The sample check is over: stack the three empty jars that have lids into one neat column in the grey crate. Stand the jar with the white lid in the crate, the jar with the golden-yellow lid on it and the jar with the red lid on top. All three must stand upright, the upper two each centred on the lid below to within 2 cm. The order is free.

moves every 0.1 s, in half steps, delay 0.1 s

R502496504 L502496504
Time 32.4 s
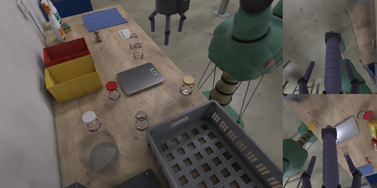C551 R516584382500600500409500459102e588487419 L685592320500600500409500458102e704509402

R487502496498502501500
R466512482496506502500
R436528463493512504500
R411540445489518505500 L499498503
R395548435488522506500
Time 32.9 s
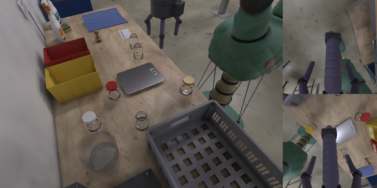C551 R510586379499600498408499462102e584489417 L685592320500600500409500458102e704509402

R388552431484526508500
R387552430482530509500
R387552428480534513500
R384550427480536513500
R381552426478538514500
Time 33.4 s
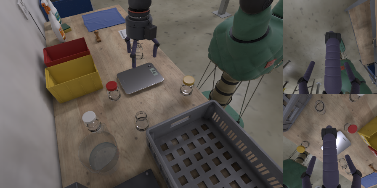C551 R488597365493599489402491481102e566499409 L685592320500600500409500458102e704509402

R381552426478538514500
R384552427478538514500
R387552428478538514500
R389552429478538514500
R389554429478536514500
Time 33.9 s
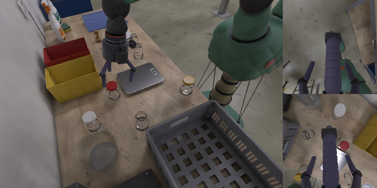C551 R465608350481596479402483508102e551513401 L685592320500600500409500458102e704508402

R387556430478534514500
R387558430480532513500
R391560432481530512500
R406560440484524508500
R425556451488518506500
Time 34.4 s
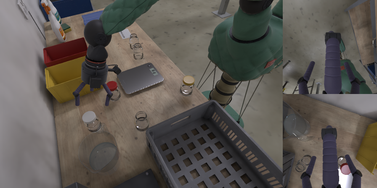C551 R443619336469591472408479531102e538534393 L685592320500600500409500458102e705508402

R451544467492512506500
hold
R490508494
hold
hold
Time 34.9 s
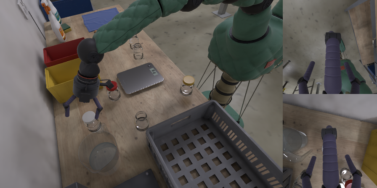C551 R435627330465589471410478538102e532551389 L685592320500600500409500458102e705508403

hold
hold
hold
hold
R504492507
R504490507
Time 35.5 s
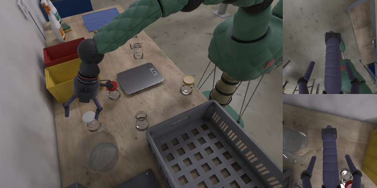C551 R435627330465589471411477539102e532551389 L685592320500600500409500458102e705508402

hold
hold
hold
R504500503
R504516503
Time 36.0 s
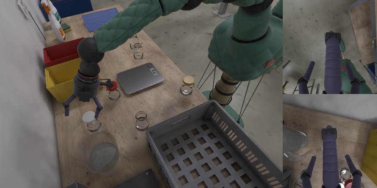C551 R435626330465589471411477539102e532550389 L685592320500600500409500458102e705508402

R505536502
R507558501
R505570502
R504570503
R502564504500500500460
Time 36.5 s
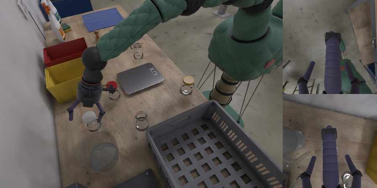C551 R435635330465589471411477538102e531554389 L685592320500600500409500458102e705508402

R502544504500500500460
R504526503500500500460
R504510503498500501460
R504502503498500501460
R504498503500500500473
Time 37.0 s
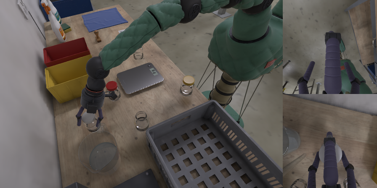C551 R435643330465589471411477538068e531560388 L685592320500600500409500458102e705508403

hold
hold
hold
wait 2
R504470503
R504442503
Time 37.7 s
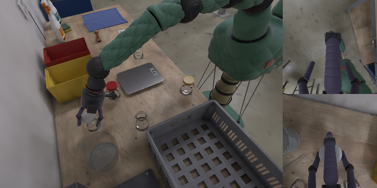C551 R436643330465589471411477538068e531560388 L685592320500600500409500458102e705508402

R503412501
R502400504
R503424505
hold
hold
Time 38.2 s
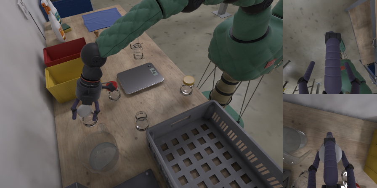C551 R436629330465589471411477538068e532552389 L685592320500600500409500458102e705508403

hold
hold
hold
R502466504
R504436503
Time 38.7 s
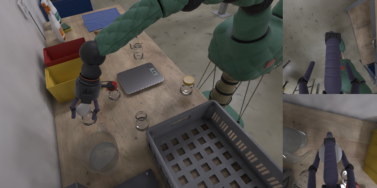C551 R436628330465589471410477538068e532551389 L685592320500600500409500458102e705508403

R508398503
R520372499
R538364494
R556370487
R584398475499500498500
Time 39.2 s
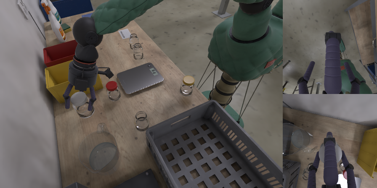C551 R439609329465589471411477538068e535540390 L685592320500600500409500458102e705508403

R606428466
R625464458
R633490457
R636504457
R638510458
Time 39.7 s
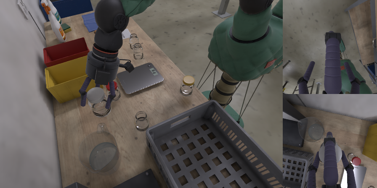C551 R460599321465589471411477539068e548521391 L685592320500600500409500458102e705508402

R638512458
R640514457
R640516457
R640516457
R643520458
